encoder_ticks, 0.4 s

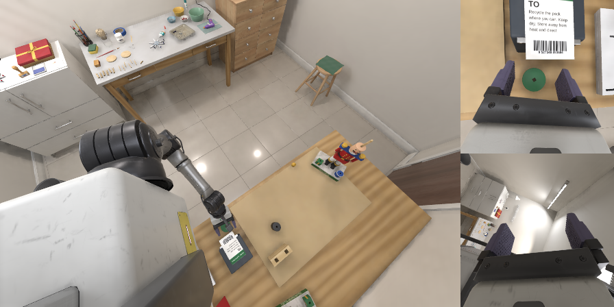R joints 139 6 9 103 143 -54 102, -157 -241 1080, -85 49 -20, -41 -35 84, 94. L joints -4 35 -68 107 -146 31 -34, 147 25 66, 4 -71 -71, -100 -5 0, 74. Torso joints 580. Base. Head 69 67. Camera 181 54 905, 14 36 -92, 93 -36 0
3628,2122,2148,3215,3680,1437,3210,94,2001,2449,1276,3264,382,2405,1661,74,580,0,0,2048,2829,2810

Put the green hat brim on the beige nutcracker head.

3628,2122,2148,3215,3680,1437,3210,94,2016,2424,1254,3174,413,2341,1626,74,580,0,0,2048,2828,2810
